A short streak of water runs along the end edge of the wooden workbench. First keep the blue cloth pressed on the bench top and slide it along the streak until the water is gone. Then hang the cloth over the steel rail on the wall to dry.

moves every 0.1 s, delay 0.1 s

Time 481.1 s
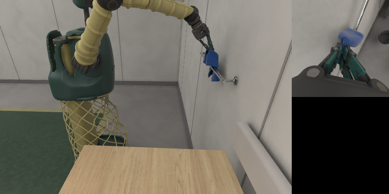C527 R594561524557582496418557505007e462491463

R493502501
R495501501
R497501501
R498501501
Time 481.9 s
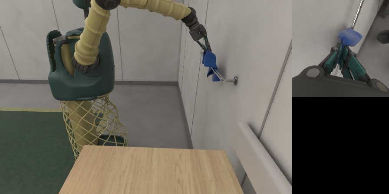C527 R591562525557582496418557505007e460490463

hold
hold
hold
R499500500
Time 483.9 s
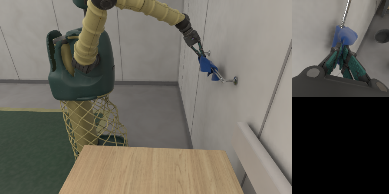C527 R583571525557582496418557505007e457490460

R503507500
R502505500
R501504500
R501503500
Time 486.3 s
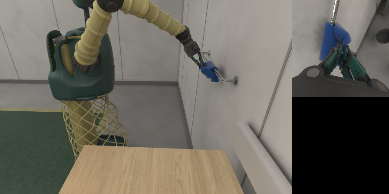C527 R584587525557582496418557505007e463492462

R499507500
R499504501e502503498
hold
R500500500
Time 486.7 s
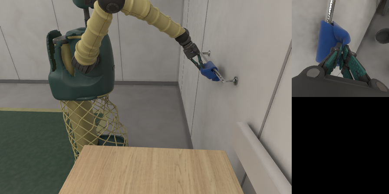C527 R584589525557582496418557505007e464493461

hold
hold
hold
hold
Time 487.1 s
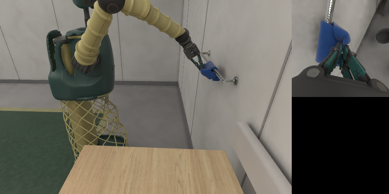C527 R584589525557582496418557505007e464493461

hold
hold
hold
hold
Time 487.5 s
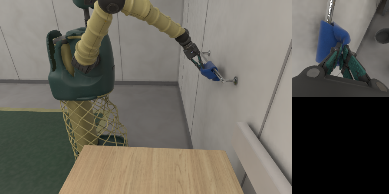C527 R584589525557582496418557505007e464493461

R500497500
R501495500
R502493500
R502491500
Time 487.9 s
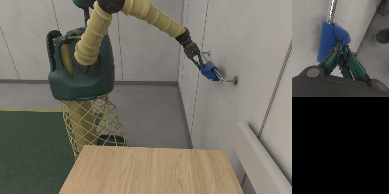C527 R585587525557582496418557505007e463493461

R503488500
R505487501
R507487501
R508487500
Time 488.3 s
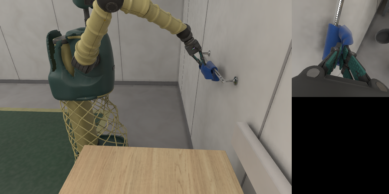C527 R587582525557582496418557505007e463492462

R508488500e501502500
R508489500e502502499
R508492499
R508493500
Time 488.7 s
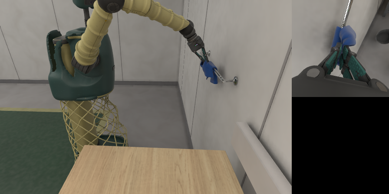C527 R591577524557582496418557505007e464493462

R506495501
R505496501
R503498500
hold
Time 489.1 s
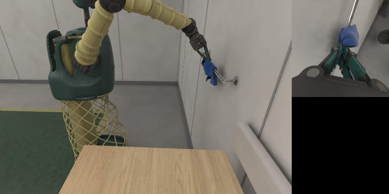C527 R593576525557582496418557505007e465493463

hold
hold
hold
hold
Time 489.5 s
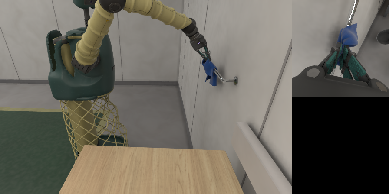C527 R593576525557582496418557505007e465493463

hold
hold
hold
R498501501
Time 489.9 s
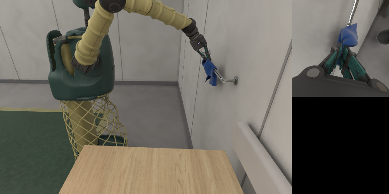C527 R593576525557582496418557505007e465493463

R496503501
R494505500
R494506500
R493508501
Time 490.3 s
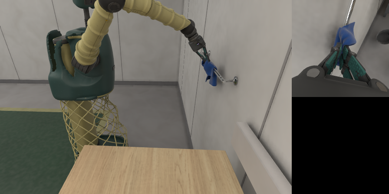C527 R591578524557582496418557505007e464492462

R493510502
R495511501e501503498
R496510501
R498508500
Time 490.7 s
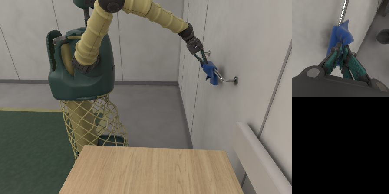C527 R588583525557582496418557505007e464493462

R499505500
R499503501
hold
hold
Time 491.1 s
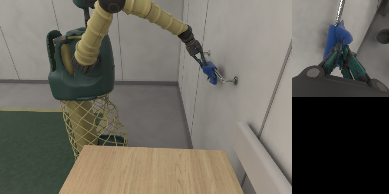C527 R588585525557582496418557505007e464493462

hold
hold
hold
hold
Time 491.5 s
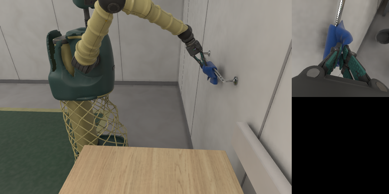C527 R588585525557582496418557505007e464493462

R500499500500500500540
hold
R500500501
hold
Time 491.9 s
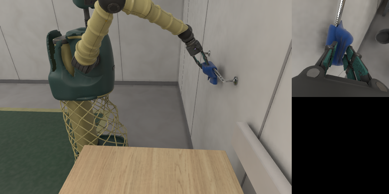C527 R588585525557582496418557505047e464493462

hold
hold
hold
hold
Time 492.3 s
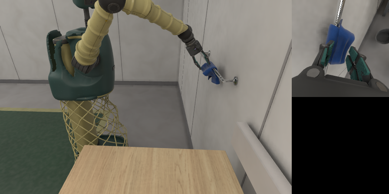C527 R588585525557582496418557505047e464493462

hold
hold
hold
hold
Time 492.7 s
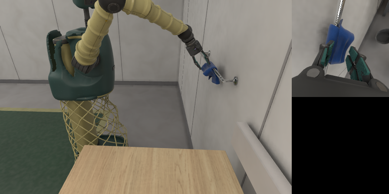C527 R588585525557582496418557505047e464493462

hold
hold
hold
hold
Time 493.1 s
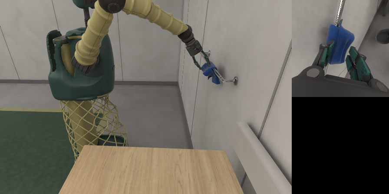C527 R588585525557582496418557505047e464493462

hold
hold
hold
hold
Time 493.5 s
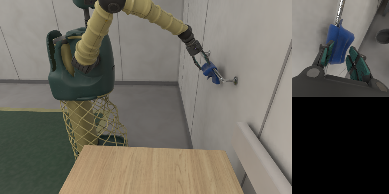C527 R588585525557582496418557505047e464493462

hold
hold
R500501500
R500502500
R499505500
